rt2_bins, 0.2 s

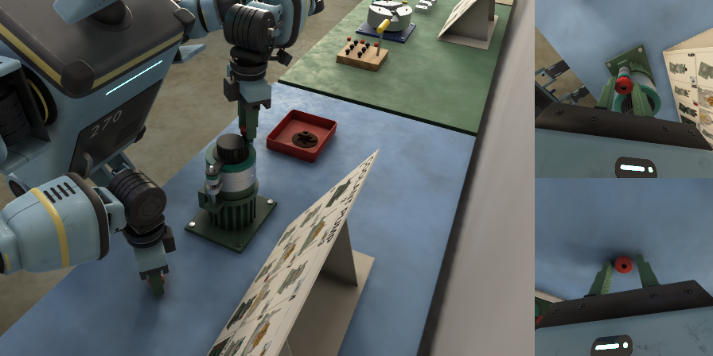R 382 -249 18, 0 0 -100, -76 64 0, 42. L 413 43 198, -2 -1 -100, 79 -61 -1, 29. Base. Camera 793 -615 707, -34 68 -65, 88 47 3

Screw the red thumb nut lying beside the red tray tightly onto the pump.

0 128 128 128 128 128 128 157 128 128 128 126 127 44 255 128 128 128
